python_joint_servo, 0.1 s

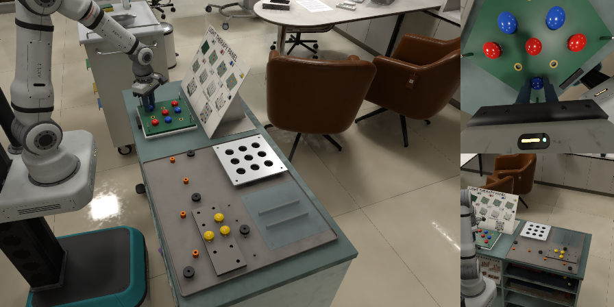R joints -34 15 125 1 40 70, 397 228 42, 0 0 -100, -60 -80 0, 25. Torso joints 455. Base. Camera 452 -918 781, 18 73 -66, 97 -22 1
arm.servo_j([-0.591, 0.256, 2.180, 0.009, 0.706, 1.223])
arm.gripper.move(0.025)
torso.move(0.455)
base.move(0.000, 0.000, 0.000)

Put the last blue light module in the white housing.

arm.servo_j([-0.592, 0.252, 2.183, -0.002, 0.702, 1.241])
arm.gripper.move(0.042)
